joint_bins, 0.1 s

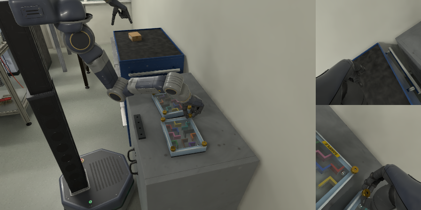R joints -1 28 53 94 8 -89 -55, 468 -403 50, 0 0 -100, 100 7 0, 12, tips 15 32 124, 25 59 126, 6 60 125, -10 42 56, -22 42 51. L joints 87 93 -65 122 88 -77 30, 402 292 302, 0 0 -100, -99 12 0, 71, tips 15 12 123, 15 -104 124, 6 -44 74, -10 -41 66, -21 -39 60. Torso joints 690. Base. Camera 17 -979 643, 36 72 -60, 90 -45 0

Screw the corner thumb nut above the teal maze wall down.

118 124 130 134 119 137 152 0 128 128 128 128 128 128 128 128 128 128 128 128 128 128 128 128 128 128 128 128 128 128 189 128 128 128 128 128 128 128 128 128 128 128 128 128 128 128 128 128 128 128
